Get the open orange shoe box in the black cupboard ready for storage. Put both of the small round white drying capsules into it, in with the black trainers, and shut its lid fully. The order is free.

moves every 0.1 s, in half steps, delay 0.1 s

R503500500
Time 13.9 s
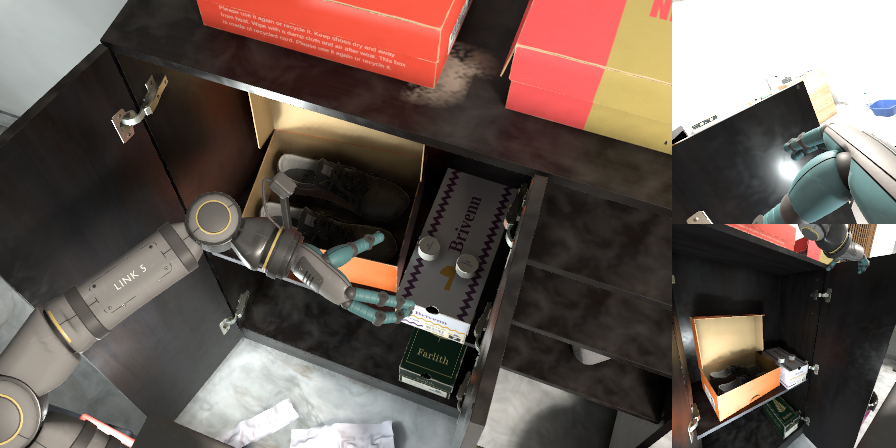C561 R510707351590535527530497405081t513490603i518589604m503590605e401704312

R506502508499496501500t500506501i500494501m500494500
R511504520493488504500t500511501i500489501m500488500
R517506534489480506500t500511501i500488501m500488500
R523508545484472510500t500511500i500489500m500488500
R523510554483468511500t500505500i500498500m500499500
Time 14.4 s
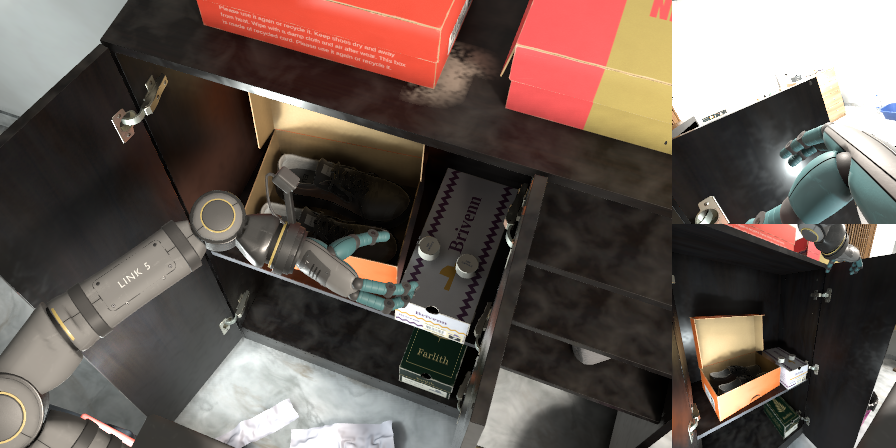C561 R512707356586539533538493408064t513501605i518577606m503578605e402702312

R521514555483466511500t501515500i500491500m500496500
R517516551482464510500t500503500i500498500m500497500
R513518549480464511500t500509500i500495500m500495500
R510520547480464511500t499496500i500502500m500498500
R507524547482464513500t500496500
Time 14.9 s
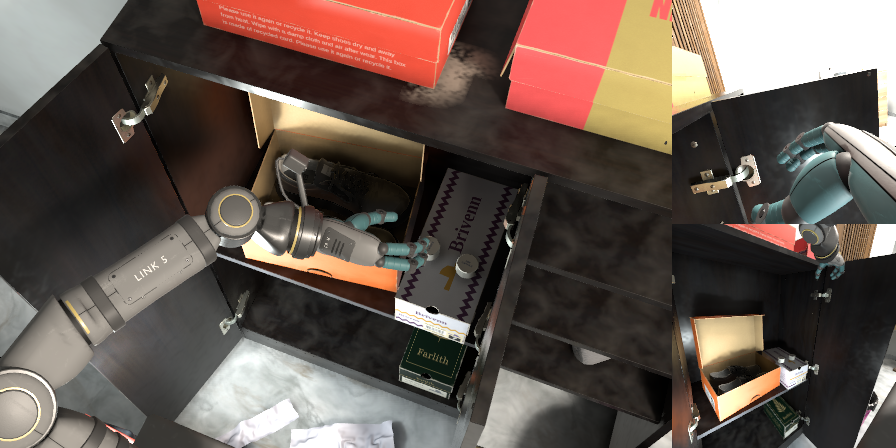C561 R515711368571552548563485424046t513512605i518570606m503571605e408695311

R504526541482464513500
R499526538482464513500
R494528534483464511500
R492530531483464511500
R490534527480464511500
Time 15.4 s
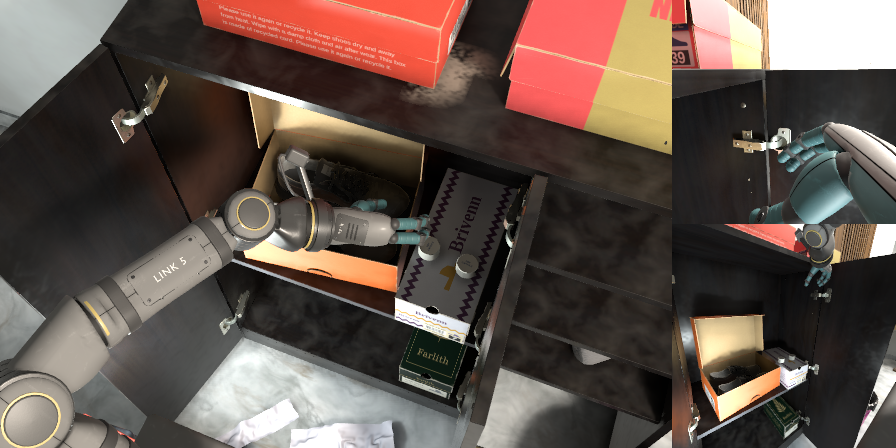C561 R514718378550566556583483447052t513507605i518572606m503571605e415687307

R486536523480464511500
R482536518480464511500
R480536514482466513500
R477536509482466513500
R475538506482464513500
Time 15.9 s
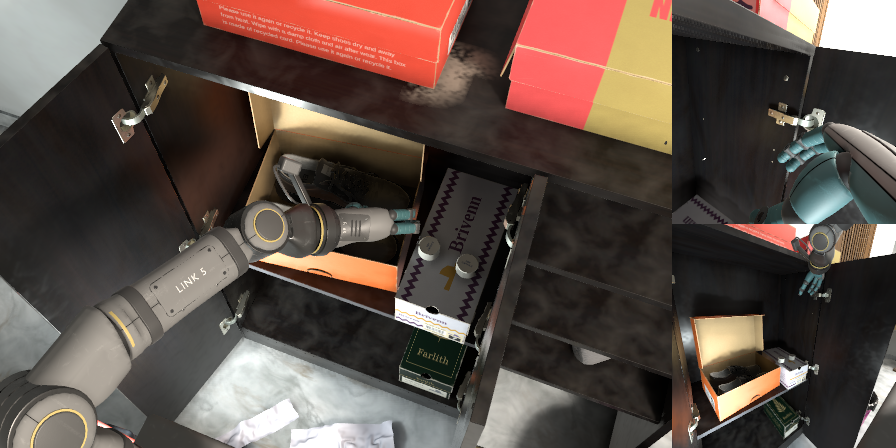C561 R510727383527579556596485476052t513507605i518572606m503571605e423679301

R472538500483466511500
R472538497483468511500
R476532496484472510500
R482526496487478507500
R489516497492486506500
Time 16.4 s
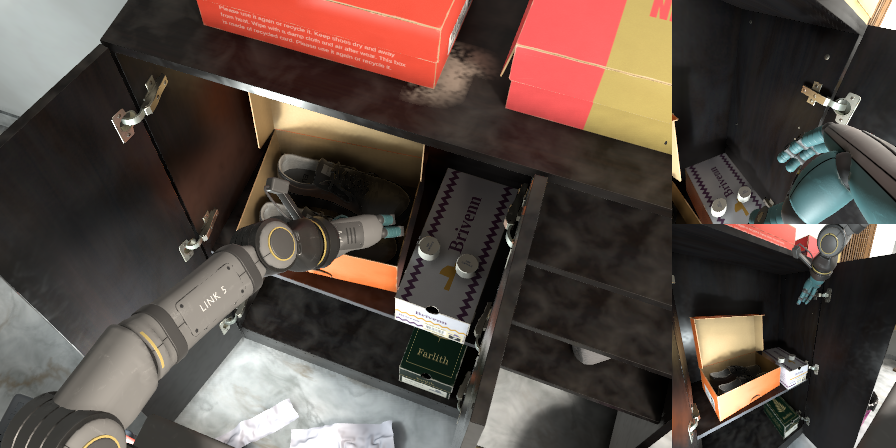C561 R502736382506587549600492502052t513507605i518572606m503571605e433674294

hold
R500502500
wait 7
R503500500
R503506500e504506499
R503518500e504516499
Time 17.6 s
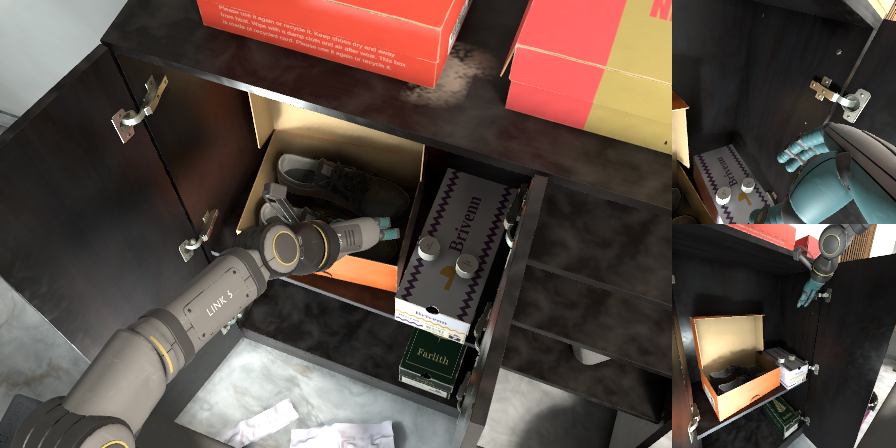C561 R501737382502588547600494507052t513507605i518572606m503571605e436673293

R501532501e504532499
R501544501e500544500
R501554501e500550503
R501560501e500550506
R501558501e500548503
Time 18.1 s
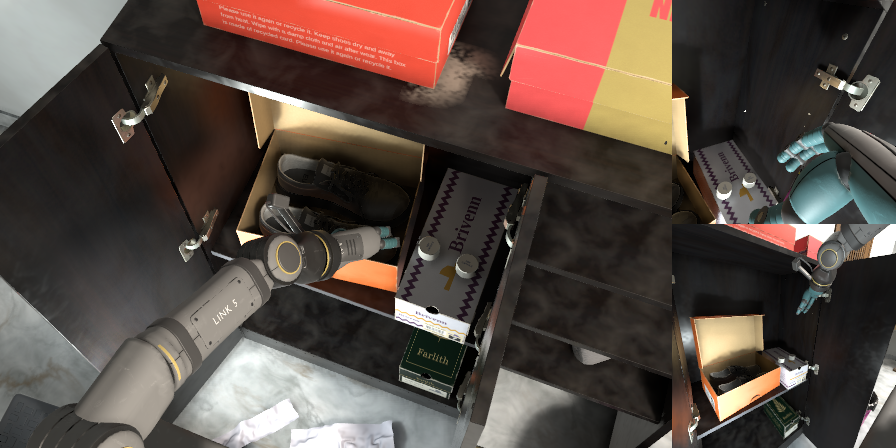C561 R501745382502588547600494507052t513507605i518572606m503571605e436680293

R503552500e500548500
R501548501e501548499
R501548501e501548499
R501548501e500548500
R501546499e499548499
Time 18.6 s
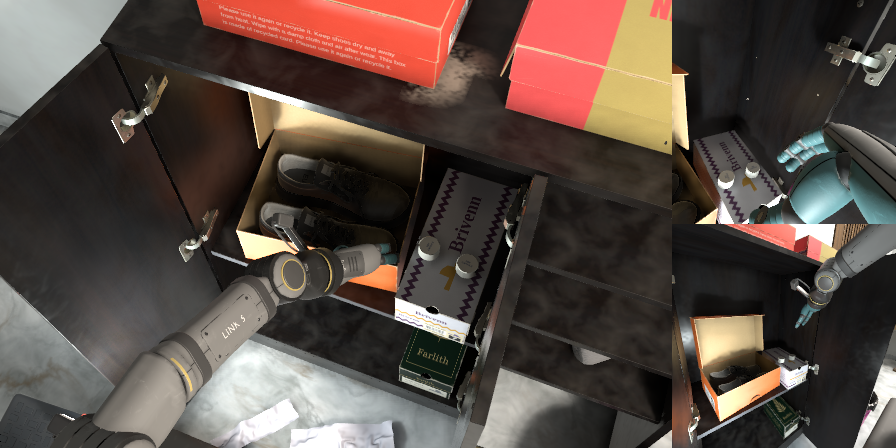C561 R501758382502588547600494507052t513507605i518572606m503571605e436692293

R501546499e499548499
R500546500e499548499
R501548501e500548500
R501548501e500548500
R503546500e500548500
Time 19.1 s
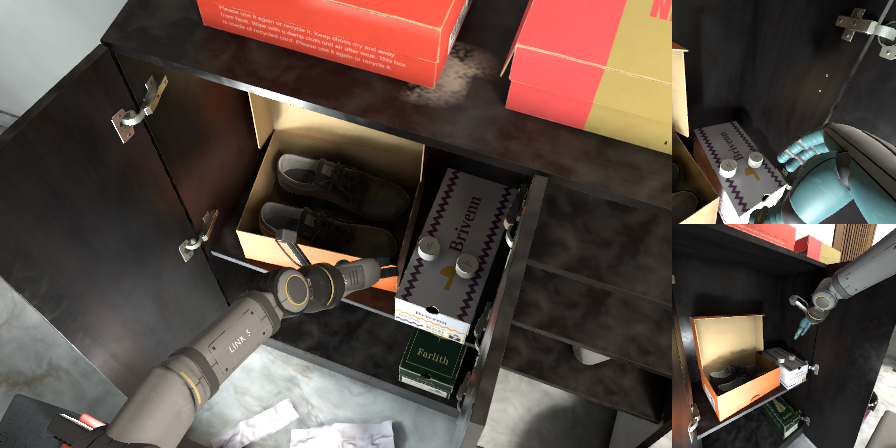C561 R501769382502588547600494507052t513507605i518572606m503571605e436703293

R501546501e500548500
R501546501e500548497
R501540501e500548494
R501528499e500540494
hold
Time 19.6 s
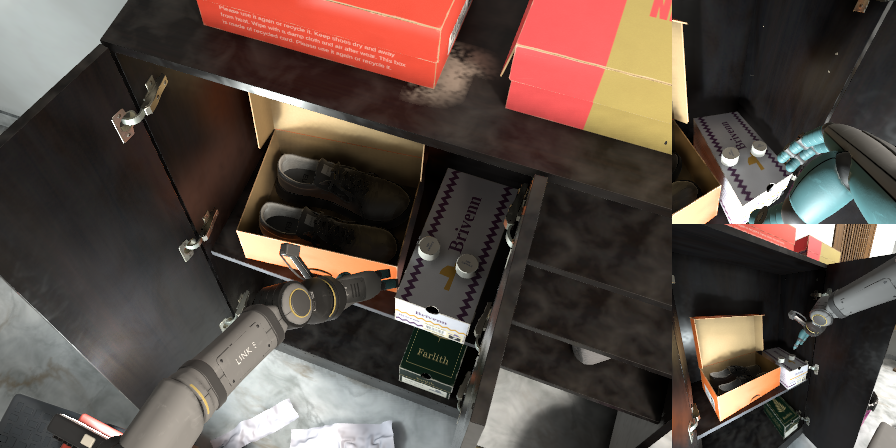C561 R501780382502588547600494507052t513507605i518572606m503571605e436714293

R500504500
hold
hold
hold
R501500501
R506494506504500501500
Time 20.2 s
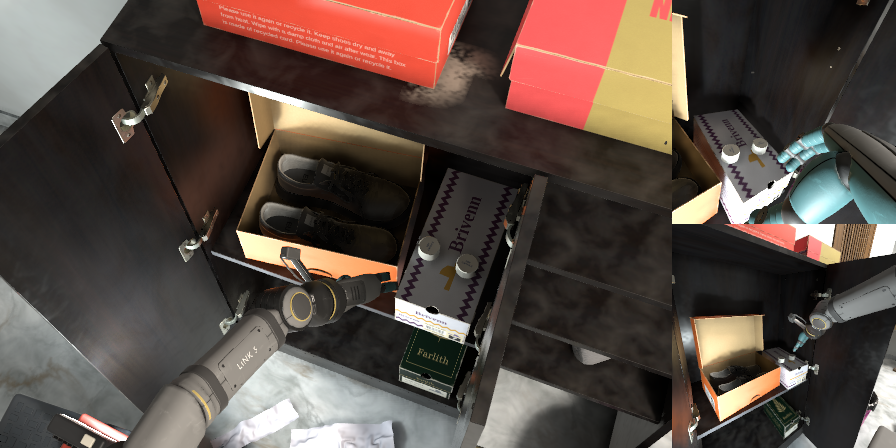C561 R501781382502588547600494507052t513507605i518572606m503571605e436717292

R511484514510500504500e525494494
R520474525517502511500e548490491
R533470535521506516500e572490496
R548478542524510518500e586492507
R562500548521512518500
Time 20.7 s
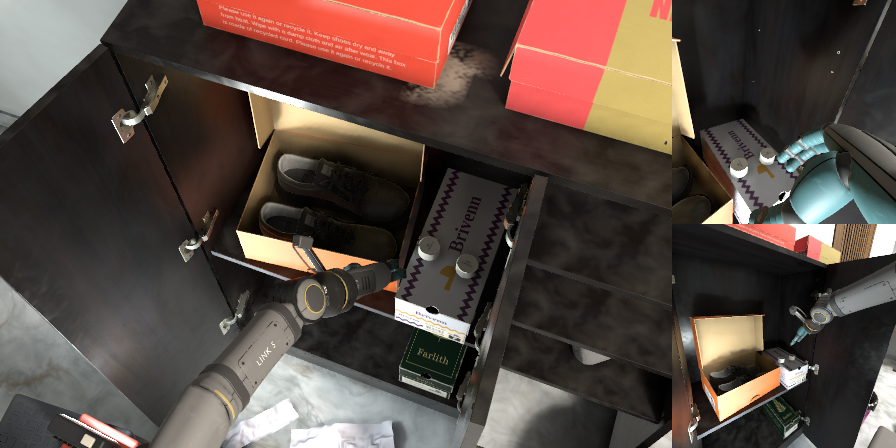C561 R505776387498583556600500504052t513507605i518572606m503571605e444715291

R572528552516516518500e600508544
R579558554509518514500e593520562
R575584555501516507500e578532580
R568598551496516499500e558540592
R557598545491512492500e538544592
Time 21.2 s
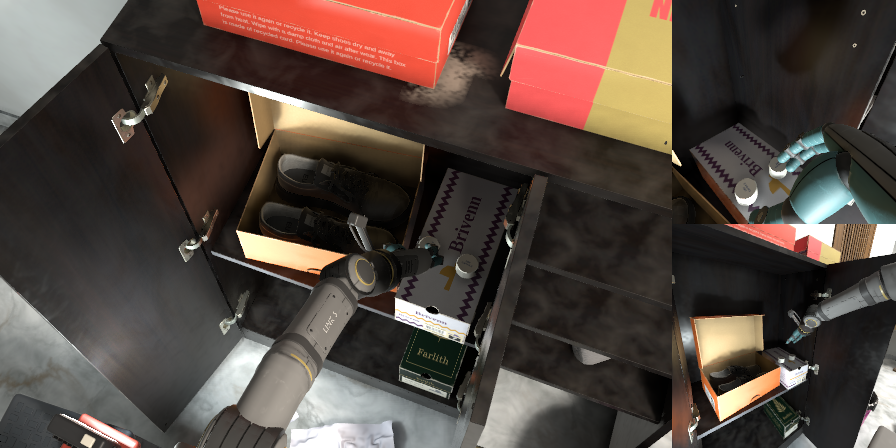C561 R522787400496577563599511492052t513507605i518572606m503571605e466718302

R545588540490508487500e519544586
R534572531490506484500e506540574
R521550524491502486500e497532554
R511528514496502490500
hold
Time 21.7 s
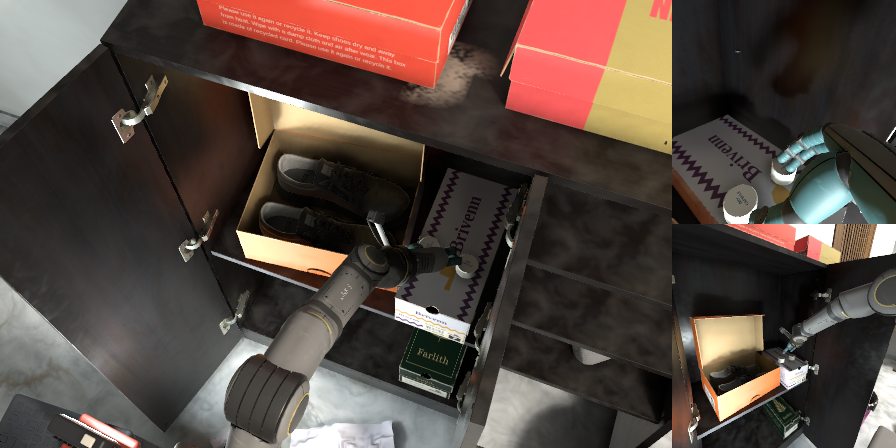C561 R531805407506582557599501487052t513507605i518572606m503571605e471728320

R501502501
hold
hold
R501502501
R503518511
R503538523
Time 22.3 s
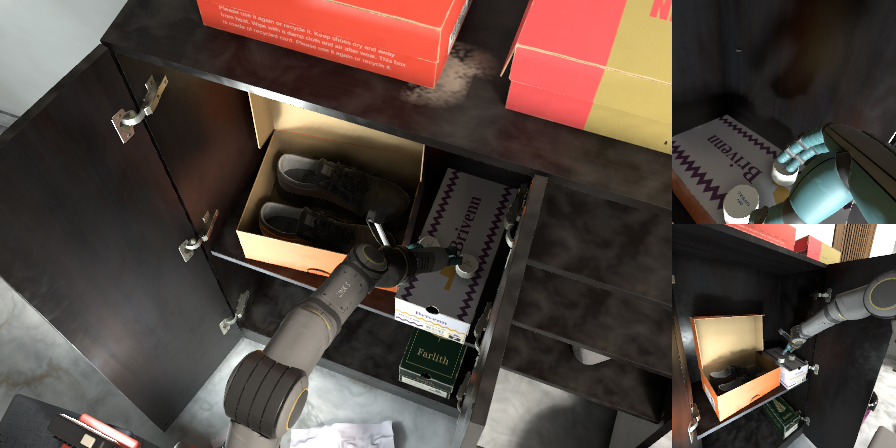C561 R531805408508582557599500486052t513507605i518572606m503571605e471729322

R501552533500498500500
R501554535
R501550533
R503542525
R503526517
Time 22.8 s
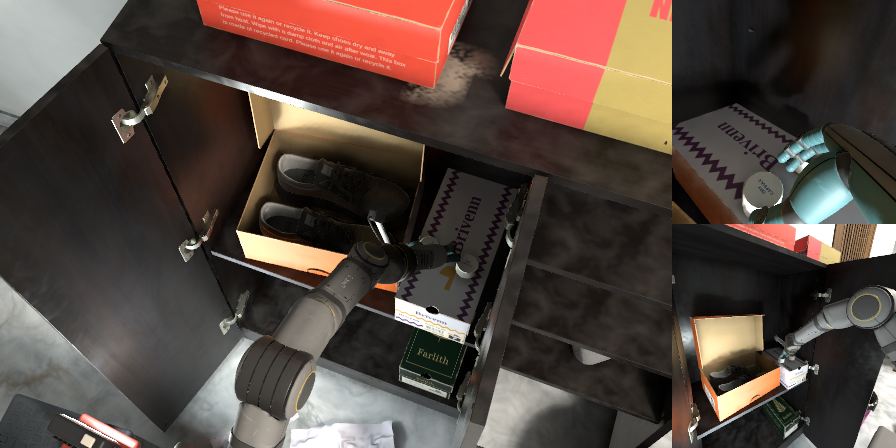C561 R532816414507582557599500487052t513507605i518572606m503571605e473736330

hold
hold
hold
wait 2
Rt500504500i500497500m500495500
hold
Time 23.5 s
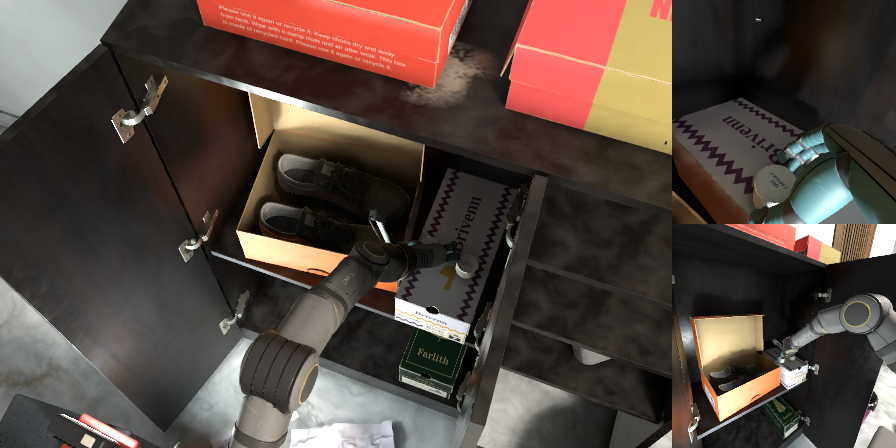C561 R532819416507582557599500487052t513507605i518572606m503571605e473739332

Ri500497500m500495500
Rt500504500i500496500m500495500
Rt500504500i500496500m500495500
Rt500504500i500495500m500495500
Rt500504500i500494500m500495500
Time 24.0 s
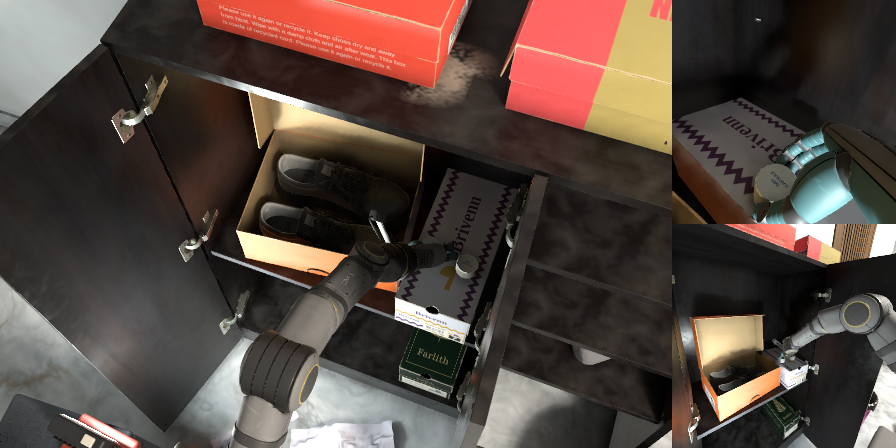C561 R532819416507582557599500487039t513513605i518566606m504563606e473739332

Rt500499500i500494500m500500499
Ri500493500
Rt500504499i500497499m500498499
Rt500511499i500496499m500496500
hold
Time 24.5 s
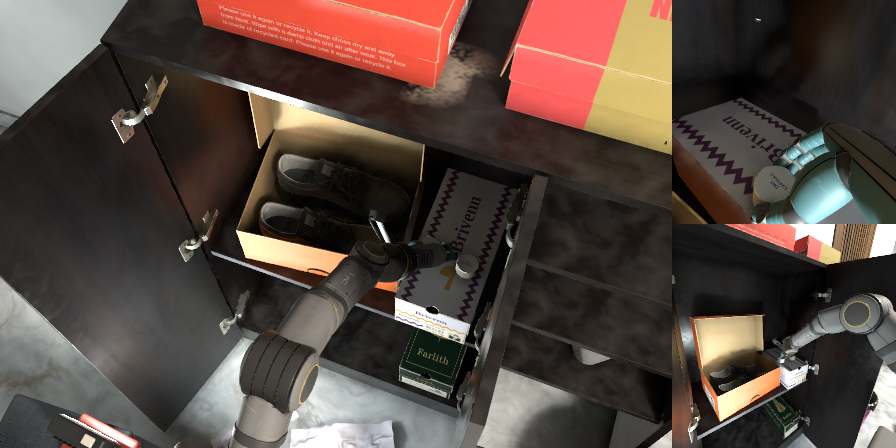C561 R532819416507582557599500487036t513512605i518560606m504561605e473739332

R497486500t500509499
R494464503t501509499i500495499m500496499
R480444514499500499500t501511498i500494498
R460434528497500500500
R438444548494500500500
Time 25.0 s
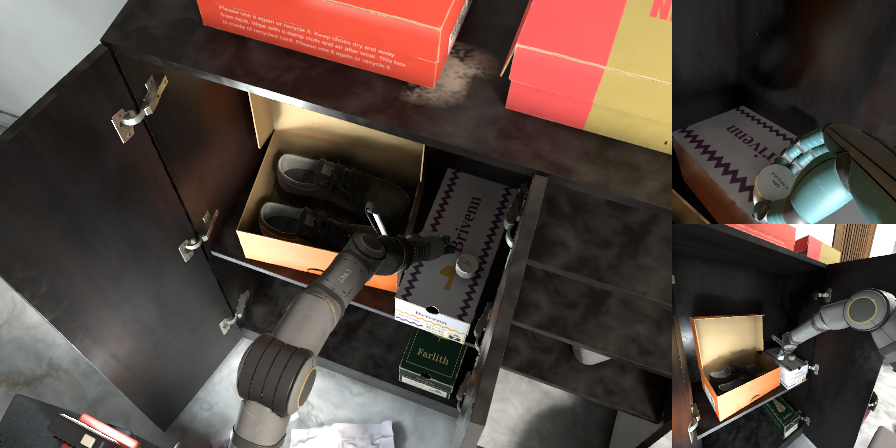C561 R530813418508582557599500487035t513514605i518560605m503561605e473737331

R424464562493500501500i499494499
R414486572493500501500
R410496577494500500500t501512498i499493499m500495498
R410504577494500500500t501513498i500492499
R411510575494500500500t501514497i500491498m500494498
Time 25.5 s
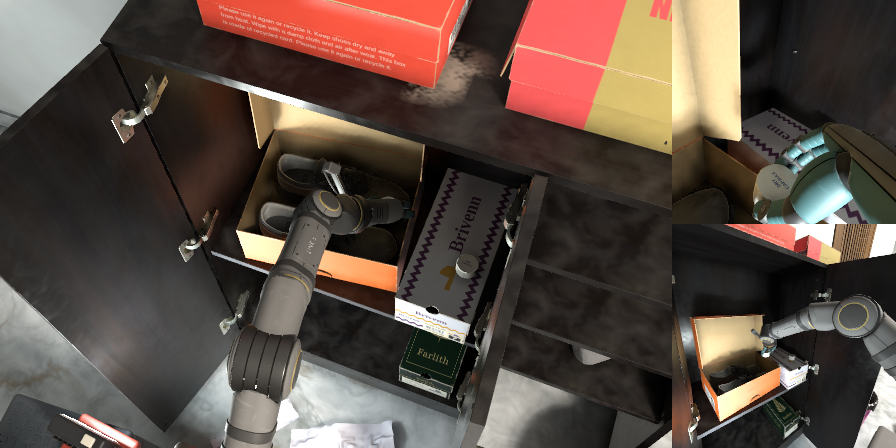C561 R511806433508585552599499486034t513514604i517561605m503561605e468741336

R422532567496500501500
R441564554497500500500
R466590537t500514498
R486604520500500500500
R499596510
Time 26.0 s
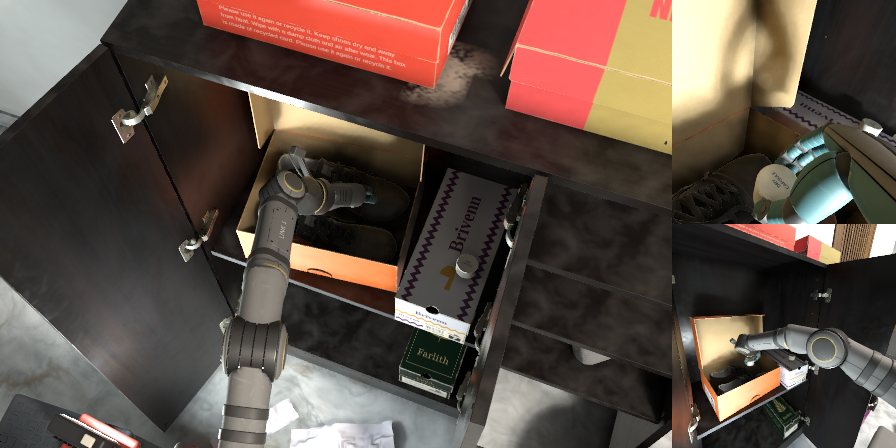C561 R497819446507587549599499486034t513514604i518560605m503561605e462760348

R501580504t500513498i500494499m501495499
R503558503t500510498i500495499m501496499
R501538501
R501528501
R501524501
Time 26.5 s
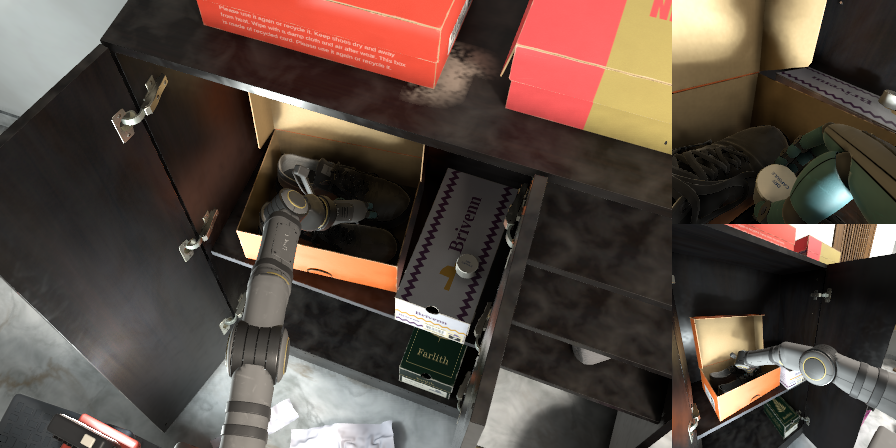C561 R497835447507587549599500486035t513514604i518560605m504561605e461772351

R501526501
R501524499t501512499i499494499m500495499
R501518499
R501510499t500511499i499495499m500496499
Ri500494499
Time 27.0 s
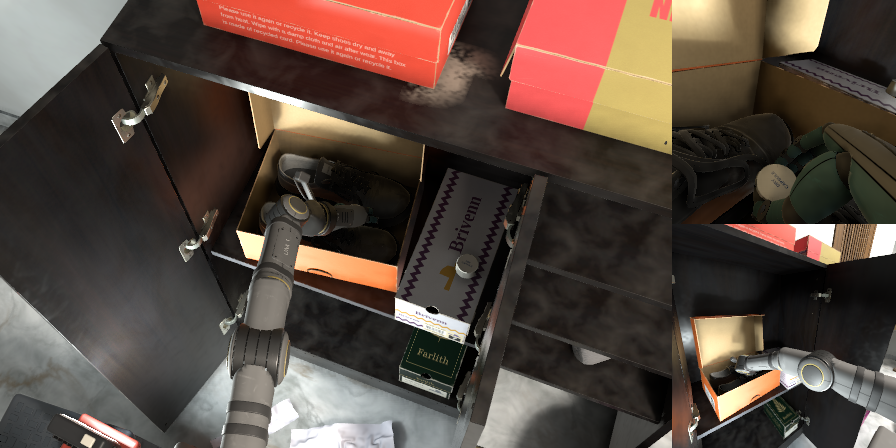C561 R497840447507587549599500486034t514514605i518560605m504561605e461776351

Ri500495499
Rt500512498i500494499m500495499
Rt500511499i499495499m500496499
Rt500505500i500497500m500498500
Rt499500500i501500500m501500500
Rt500499500i500501500m500501500
Rt500499500i500502500m500502500
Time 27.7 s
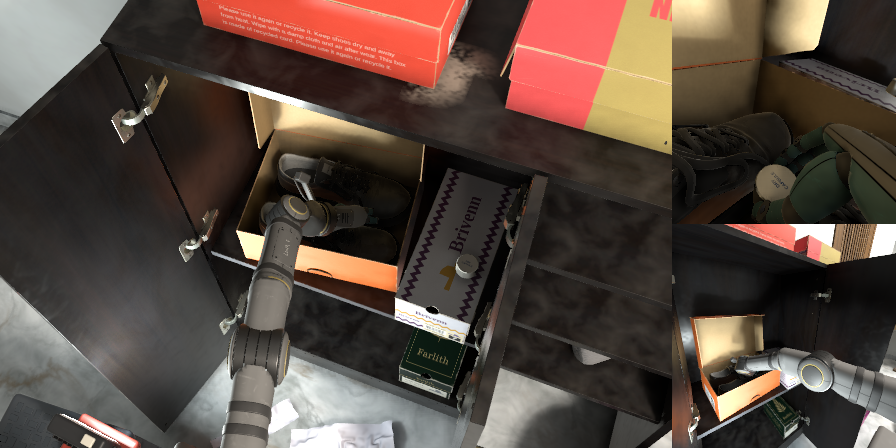C561 R497840447507587549599500486036t514513605i518561606m504561605e461777351

Rt500498500i500502500m500503500
Rt500498500i500503500m500503500
Rt500493500i500509500m500508500
Rt499495500
Rt499498500m500506500
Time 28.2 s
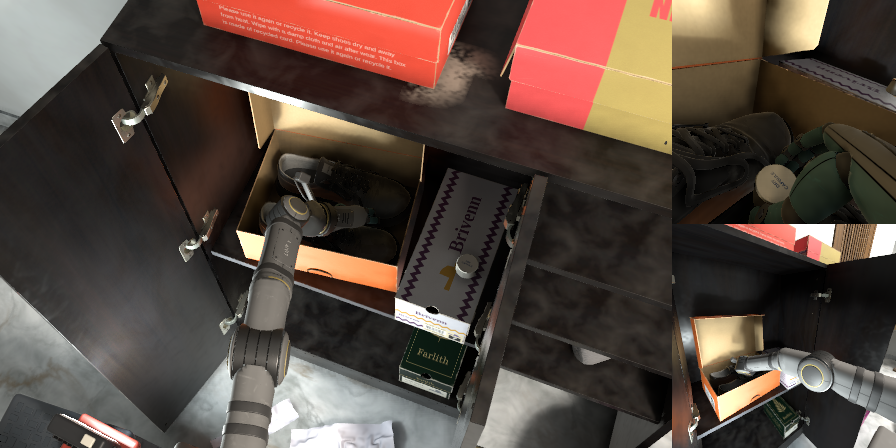C561 R497840447507587549599500486048t514507605i518568606m504568605e461777351

hold
hold
hold
R500490497
R500472492e510462496
R500444486
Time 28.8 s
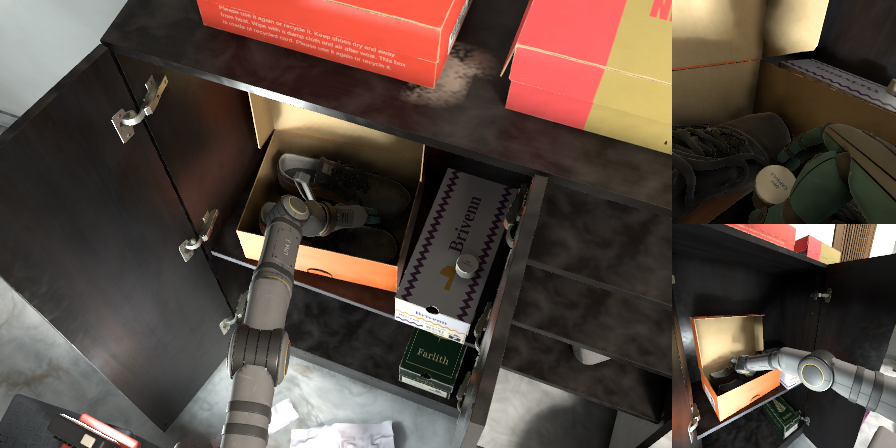C561 R497839447507587549599500486052t513507605i518571605m504572605e461776351

R497416480
R499396473
R501384467
R511386458500502500500
R527396445
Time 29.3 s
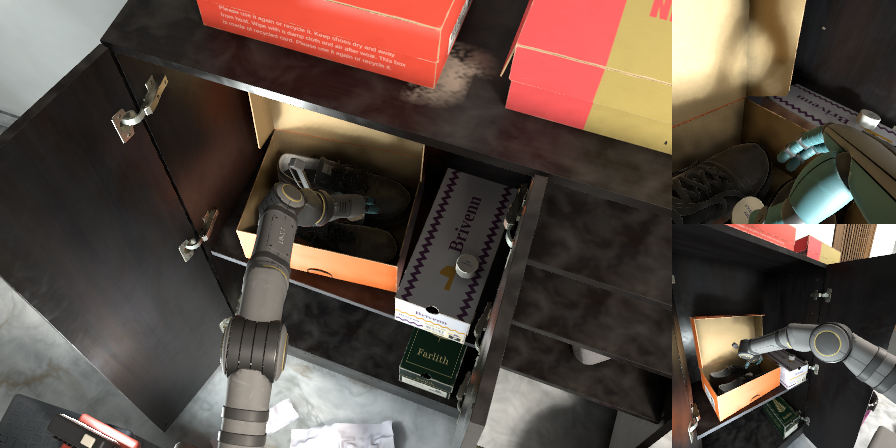C561 R497818442507586550599500486052t513507605i518571605m504572605e462756346

R549416431503506500500
R569442419503508500500
R582464415503510500500e525438441
R588478412503510500500
R590482412504512499500
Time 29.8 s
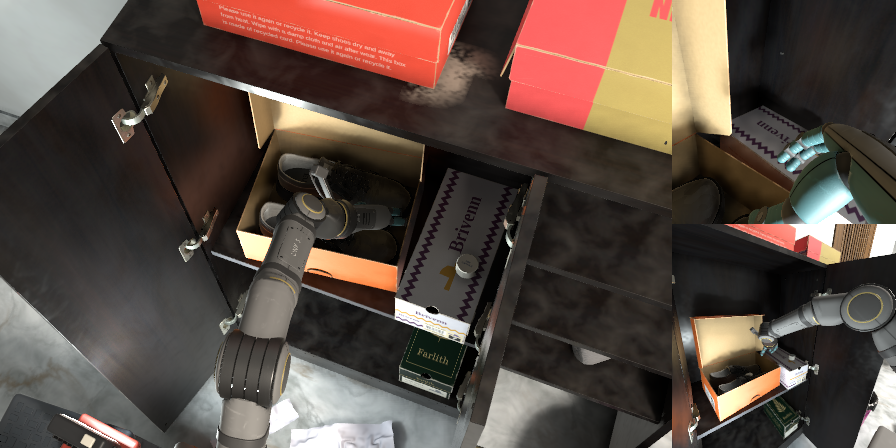C561 R510803424510585552598500481052t513507605i518571605m504572605e465736333

R589484411504512499500
R590484412504510499500
R590484412503510500500
R592492419504510501500
R593504429503510500500
